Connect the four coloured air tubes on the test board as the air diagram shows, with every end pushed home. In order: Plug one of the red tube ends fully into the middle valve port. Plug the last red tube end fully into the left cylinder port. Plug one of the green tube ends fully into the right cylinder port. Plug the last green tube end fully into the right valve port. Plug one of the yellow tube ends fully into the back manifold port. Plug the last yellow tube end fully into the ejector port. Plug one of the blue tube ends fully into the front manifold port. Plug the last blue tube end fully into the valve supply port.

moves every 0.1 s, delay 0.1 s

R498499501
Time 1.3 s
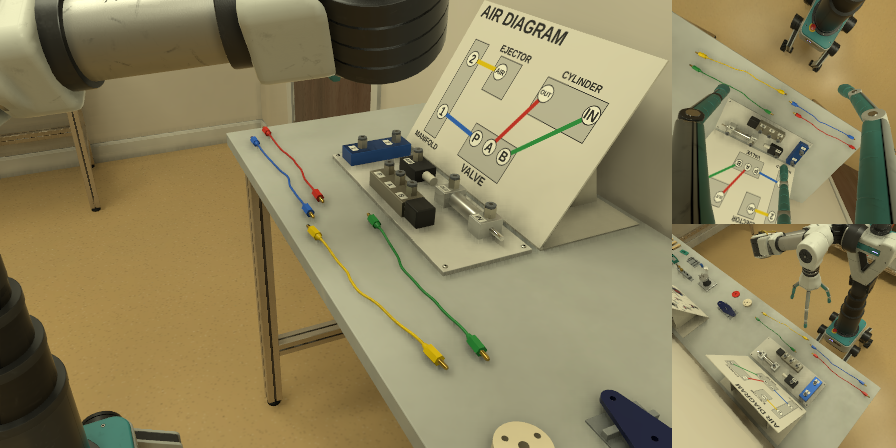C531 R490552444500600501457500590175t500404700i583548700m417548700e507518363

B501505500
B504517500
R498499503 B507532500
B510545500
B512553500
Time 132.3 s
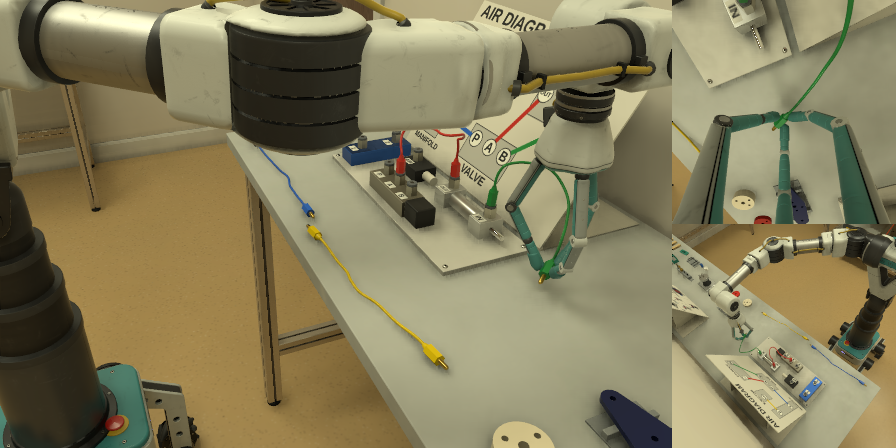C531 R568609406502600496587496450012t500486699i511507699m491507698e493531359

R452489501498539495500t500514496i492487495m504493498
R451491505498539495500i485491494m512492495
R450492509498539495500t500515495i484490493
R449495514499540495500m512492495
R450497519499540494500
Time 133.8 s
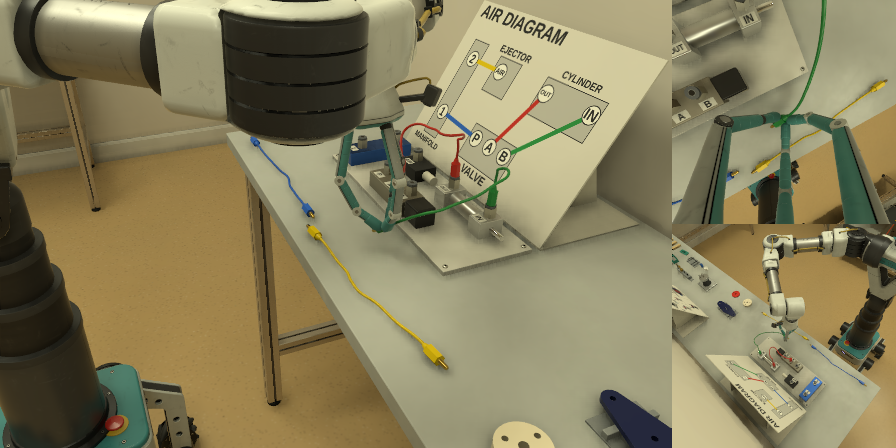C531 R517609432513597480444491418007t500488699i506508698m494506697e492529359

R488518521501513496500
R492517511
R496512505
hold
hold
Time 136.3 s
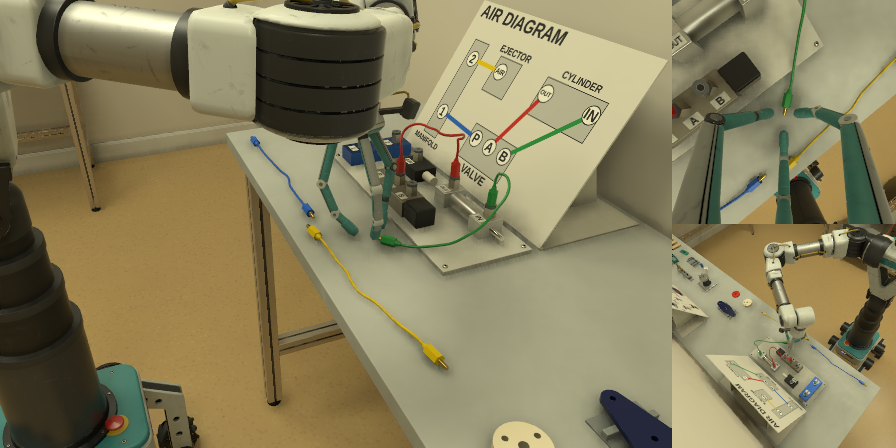C531 R513616440514597479432494427035t500476699i520512699m479512699e496533368

R498481500501500500500
R498477499502500502500
R497474497506500504500
R498472494510500507500
R498474493511500508500e487493468
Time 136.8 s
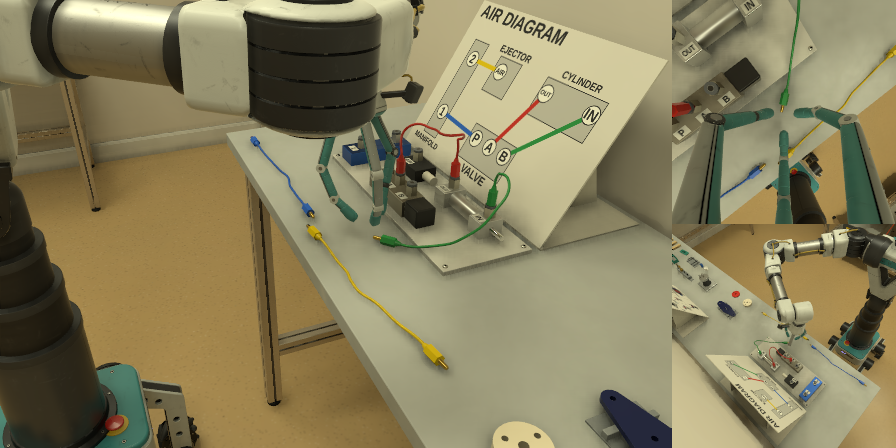C531 R512609439512598483432495427035t500476699i520512699m479512699e495531365

R499482495508500506500
hold
hold
R499498501
hold
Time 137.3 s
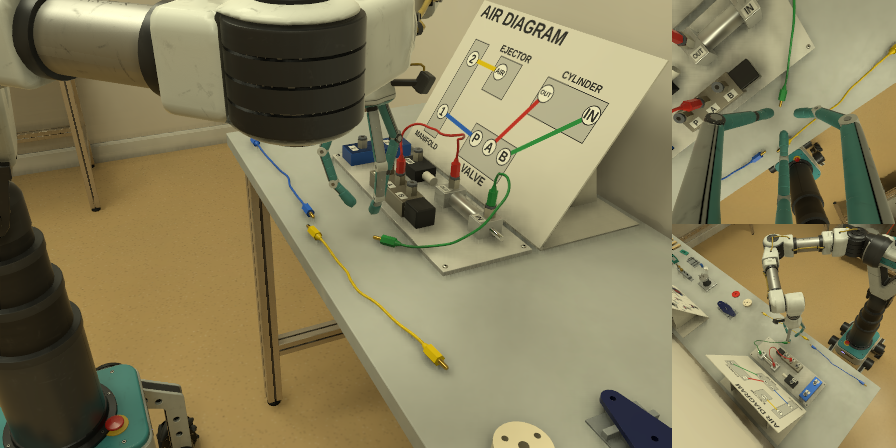C531 R512604438505599492432497427035t500476699i520512699m479512699e492529358

R499498500500499500500t500502500i499499500m501499500
R503499498502488505500i498499500m502499500
R508499496505475510500t500506498i492496498m508496498
R513500494507465513500t500503500i498499500m502499500
R515500493510460514500t500504499i497498499m504498499
R516499494512459514500t500498501i502501501m498501501
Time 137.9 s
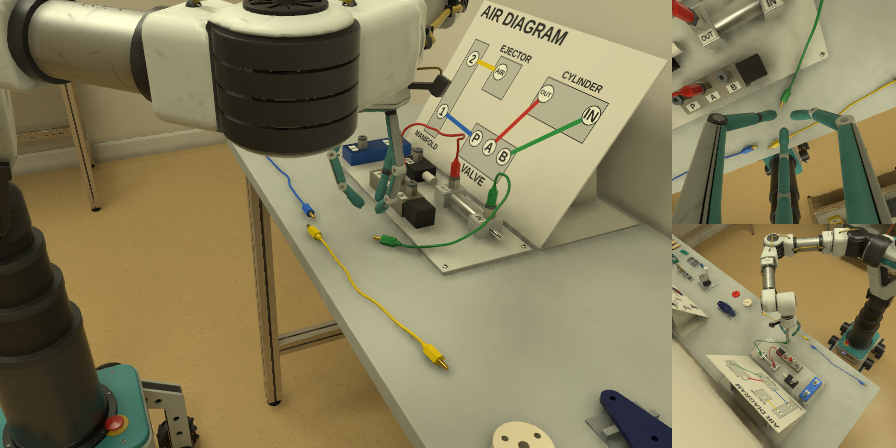C531 R514604437496600497454495411024t500481699i516509698m484509698e491530356

R515499494513458513500t500499501
R514499494515458512500i502501501m498501501
R513500494517458511500
R513501494519459510500
R513501494520460509500
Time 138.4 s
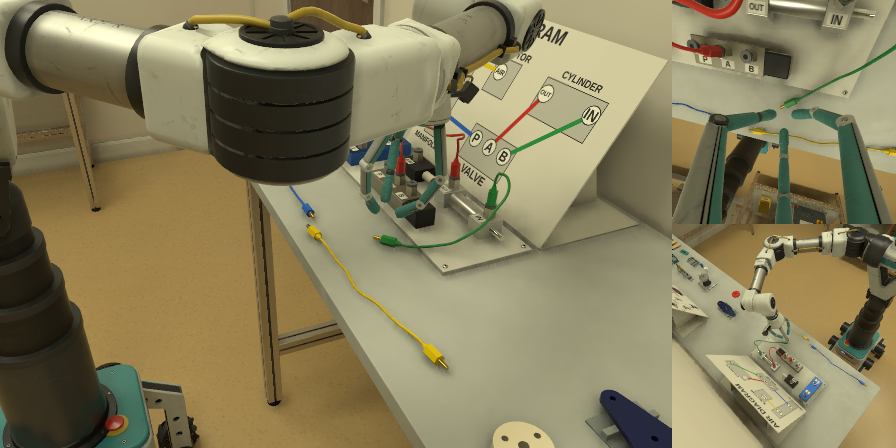C531 R520604435474596510516514402027t500480700i517510699m483510699e490535353

R513502494522460507500
R513503494523461506500
R511506496525461505500e504513510
R507510497526463505500
R503515500525466504500
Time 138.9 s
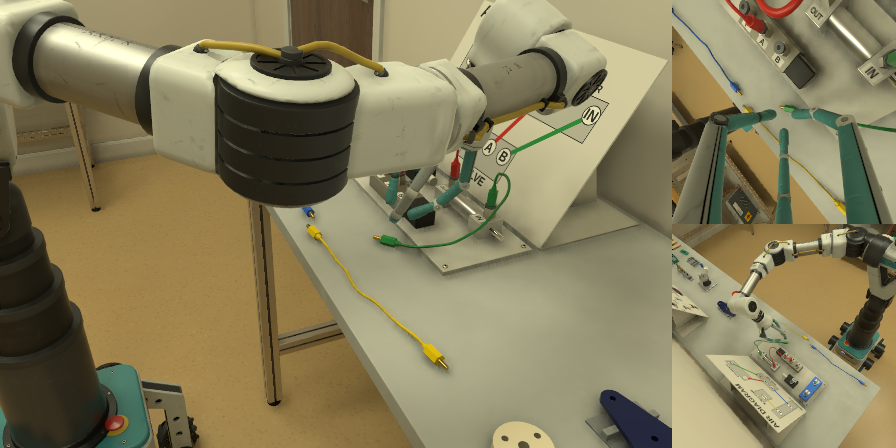C531 R524606434458589520557543430027t500480700i517510699m483510699e490540355

R498519501523470503500
R497515502517479501500
hold
hold
R498499501501499500500
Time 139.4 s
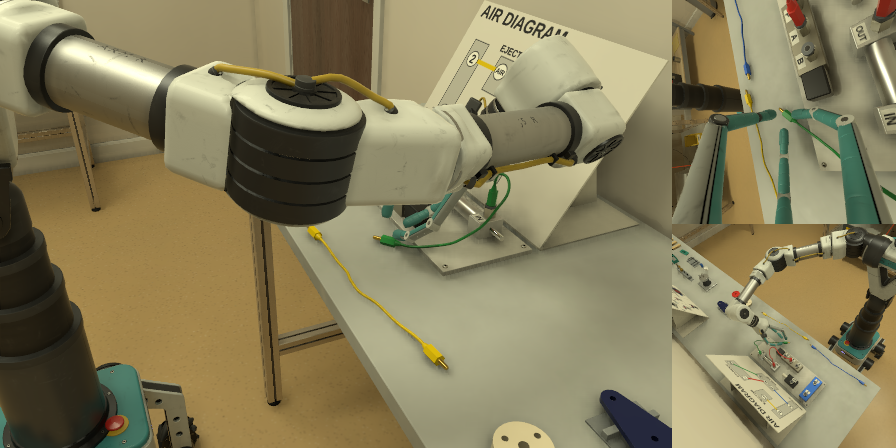C531 R524611435448581526573558464027t500480700i517510699m483510699e491546359

hold
hold
R496504501
R493509503499499499500
R491514504
R491516505
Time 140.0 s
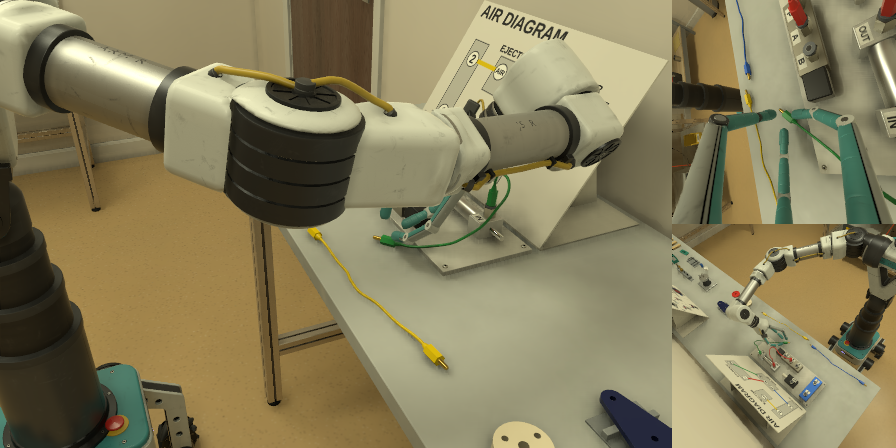C531 R523612435448581526573559465027t500480700i517510699m483510699e491546359

R493514501501499501500
R495511497502500504500
R496508493504500507500
R497506492505500509500
R497503494504500507500
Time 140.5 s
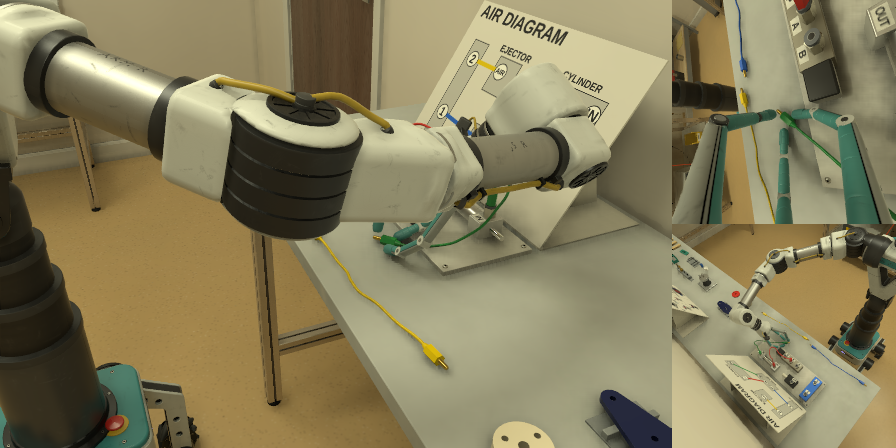C531 R520618435445579527571561466026t500480700i517509699m483509699e490550359

R498502496
R498501498500500502500m498503501
Ri499503501
Ri499504501m497504502
Rm496504502
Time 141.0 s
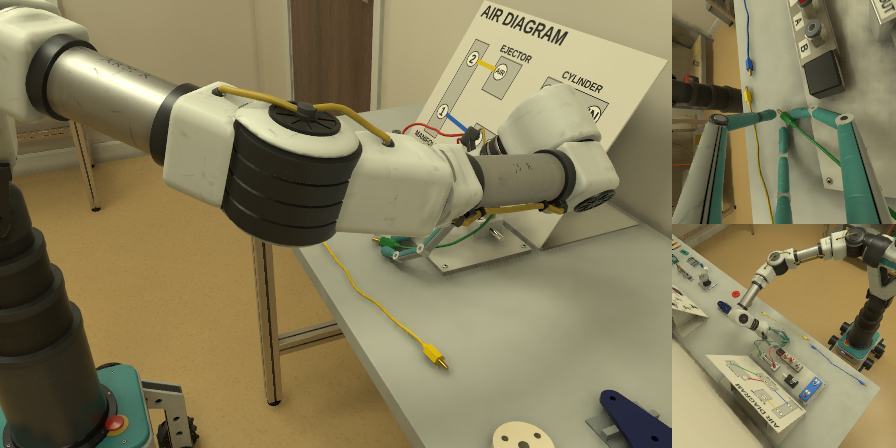C531 R520618434440574530567567469025t500480700i518508699m484508699e490552360

Rt500503500i497502501m500502501
R499501501t500505500i495500501m503499501
R499501502t500505500i495500500
Rt500505500i495499500m504499500
R499500502t500505500i495499500m505499500
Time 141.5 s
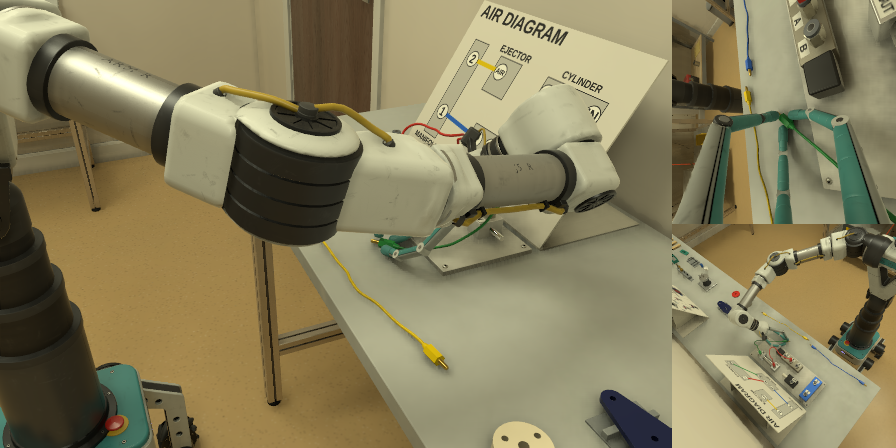C531 R520618434440574529567567469016t500485700i513506699m487506699e490552361

Rt500505500i500502500m501501500
Rt500505500
Rt500503498i494498498m506499498
Rt500506497i488494496m512495496
R499498501
R499495501t500506498i489496497m512495496
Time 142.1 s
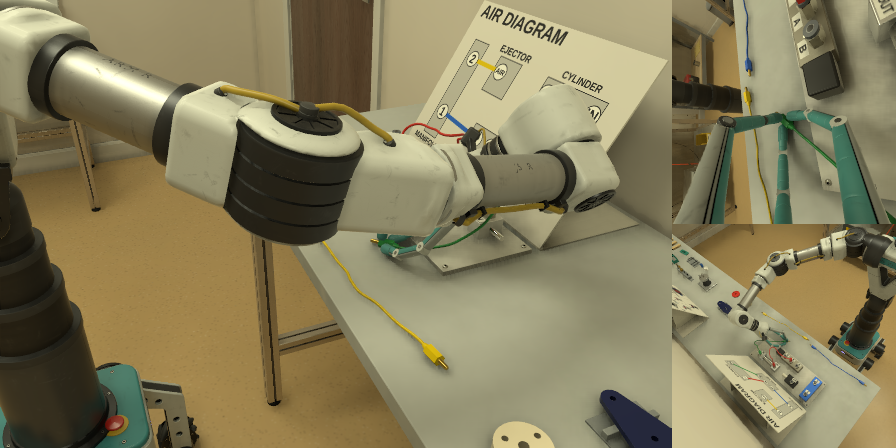C531 R520619434440574529567567468009t500491699i511504699m488505699e491552361

R499490501i490498497m512496496
R499486501t500503499i492500498m510498497
R499482500i490498497m511498497
R499481500t500503499i488497496m512497496
R499485500t500504499i487497495m514496495
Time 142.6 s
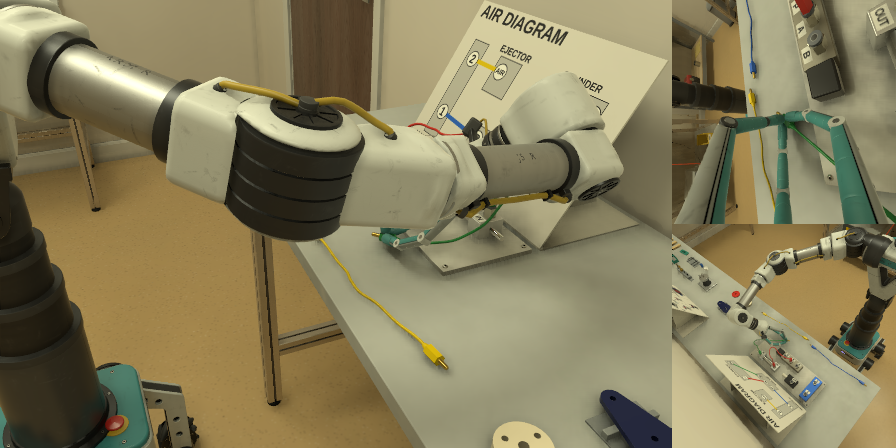C531 R520614435440574529567567468003t500495697i509503699m490503699e491550361

Rt500505498i485496494m515496494
Ri483495493m517495493
Rt500505498i482494493m519495493
hold
Rt500507497i484493493m516493493
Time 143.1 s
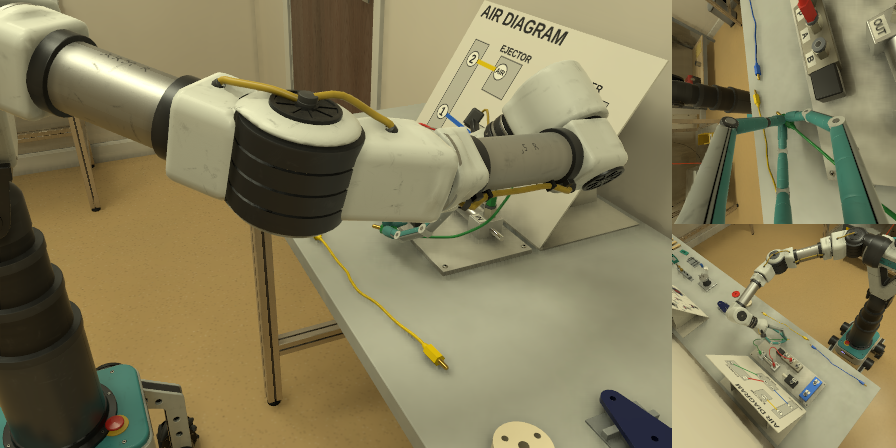C531 R520612434440574529567567468002t500496697i509503698m490503699e491549360

R498494502501499496500
R497487506502498489500
R496481509502496480500t500506498
R495480512503494474500
R495482514503493471500
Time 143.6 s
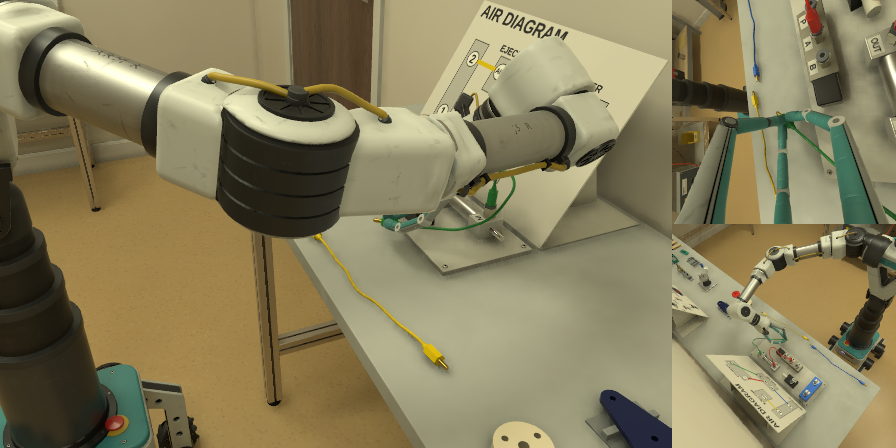C531 R521609436449581529576558471002t500497696i509503698m490503699e490547357

R496484515502492470500
R496485515501492470500e490483479
R496485515501492469500e490482480
R496487514500491469500e491485483
R496488514499491469500
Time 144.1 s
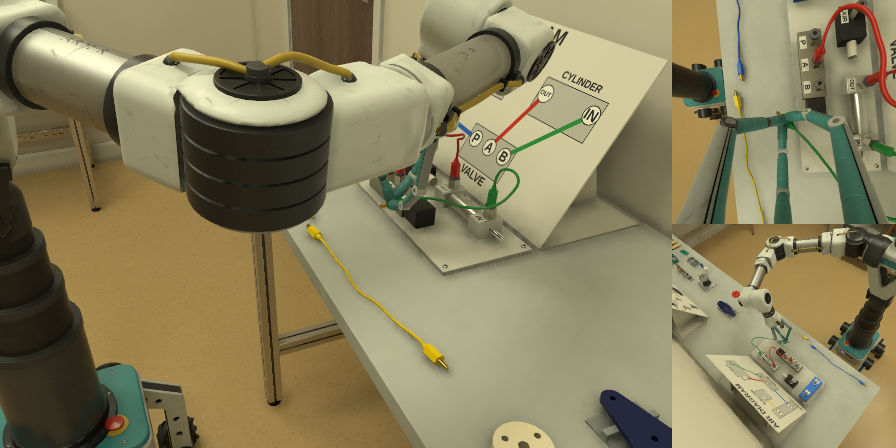C531 R522603442488596527597517483002t500497696i509503698m490503699e485538346

R496489515498491470500
R496489515497491470500
R495490515496491470500
R495491515495491470500
R495491515494492470500
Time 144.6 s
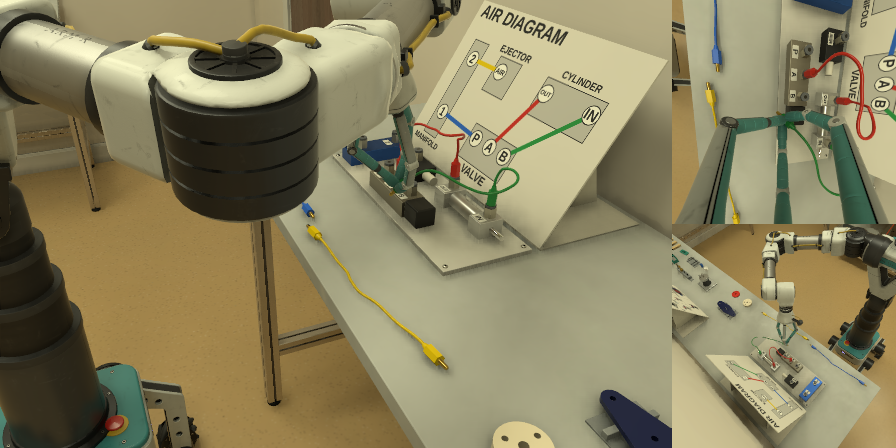C531 R524600447522595524597478495002t500497696i509503698m490502699e484535344

R496491516494492470500
R496491517493492470500
R496492517492492470500
R498493518491493471500
R502497520492495473500
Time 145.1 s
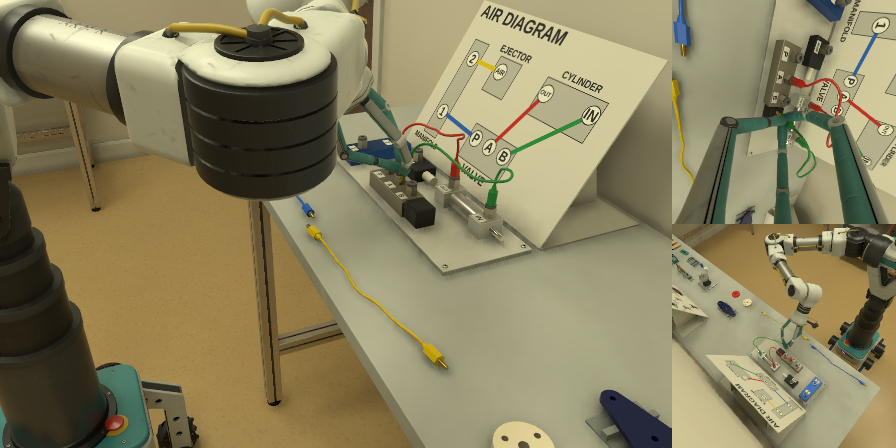C531 R525596453557580520580441510002t500497696i509503698m490502699e487534349

R505503519494497479500
R506511515
R504512510498499494500
R502509505
R500504502
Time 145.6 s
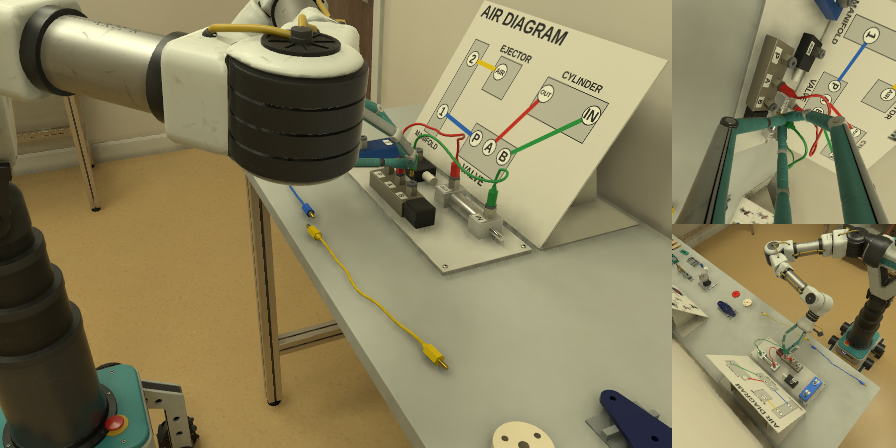C531 R528598459573567517564425517002t500497696i509503698m490502699e492537359

hold
hold
hold
R498500501499500500500
R498502501497500499500
R498505501
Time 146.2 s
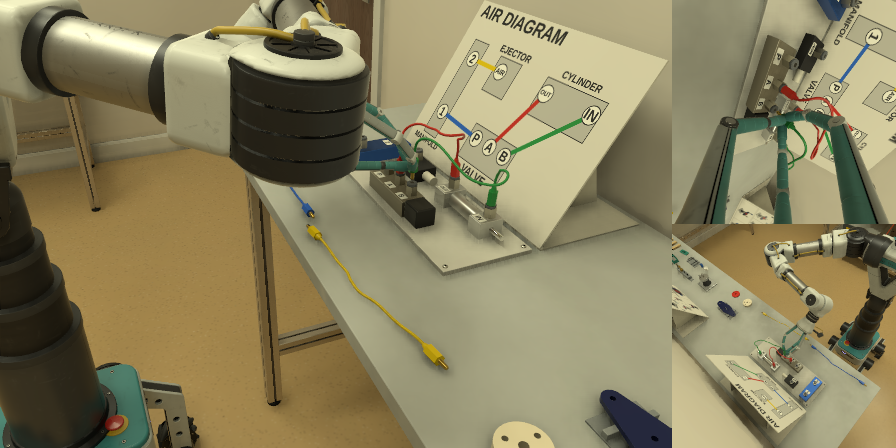C531 R529599459573566517564425518002t500497696i509503698m490502699e493538360

R498507501
R498508500
R499508500
hold
hold
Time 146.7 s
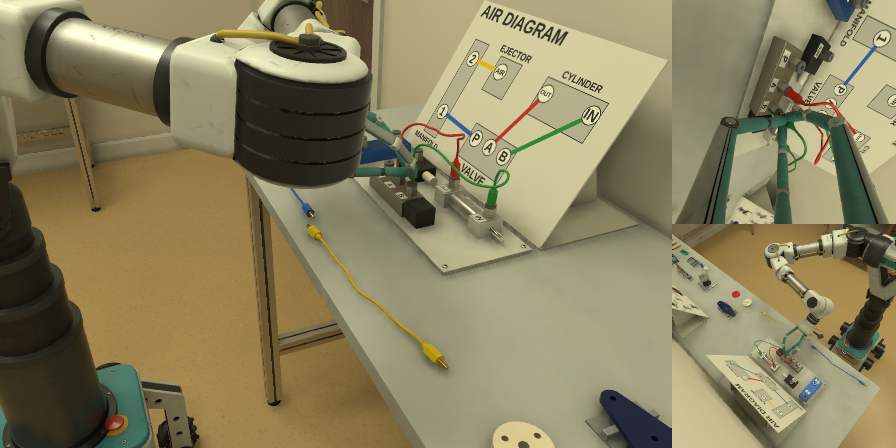C531 R529602459574566516563425519001t500498696i509503698m490503699e493539361

hold
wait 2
Rt500503498i487494494m514495494
R499499501500500501500t500494501i495499498m506500498
R501497501498500507500t500485503i506505500m496506500
R503495502497500514500t500483503i509507501m492507501
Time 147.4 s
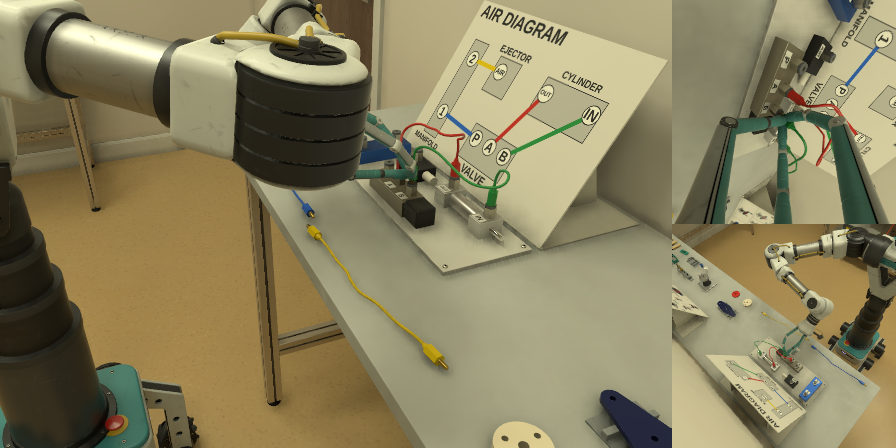C531 R529602459573566516564425519004t500494696i509504698m490503698e493539361

R505493502496500518500t500489502i510507501m491507501
R505493502495500521500i505503501
R506493502495500521500m499501501
R506493503495500522500e503490505
R506493503496500521500m501499500e504491509
